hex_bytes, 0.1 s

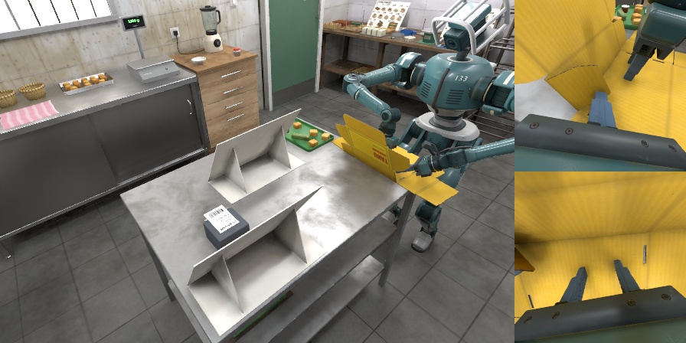R 504 798 1114, -12 99 -10, -63 0 78, 50. L 550 777 996, -73 53 43, 60 21 77, 0. Base. Camera 1634, -4 60 80, 100 6 0

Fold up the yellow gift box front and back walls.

8008008008008008008B67D181676E7B3804803FFF800800800
